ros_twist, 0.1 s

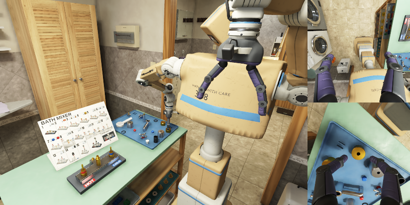R -159 -402 57, 0 0 -100, 84 54 0, 56, tips 0 -37 146, 0 36 147. L 386 120 594, 1 0 -100, 0 -100 0, 126, tips 0 75 146, 0 -74 147. Base. Camera 804 214 759, -72 -57 -40, -62 78 1

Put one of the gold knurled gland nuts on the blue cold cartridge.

right_twist: {linear: {x: -0.003, y: 0.000, z: -0.073}, angular: {x: 0.00, y: 0.00, z: 0.00}}
right_gripper: {position: 0.048}
right_thumb: {thumb_x: 0.000, thumb_y: 0.020, thumb_z: -0.005}
right_index: {index_x: 0.000, index_y: -0.032, index_z: -0.005}
left_twist: {linear: {x: 0.000, y: 0.000, z: 0.000}, angular: {x: 0.00, y: 0.00, z: 0.00}}
left_gripper: {position: 0.126}
left_thumb: {thumb_x: 0.000, thumb_y: 0.000, thumb_z: 0.000}
left_index: {index_x: 0.000, index_y: 0.000, index_z: 0.000}
cmd_vel: {linear: {x: 0.000, y: 0.000}, angular: {z: 0.00}}
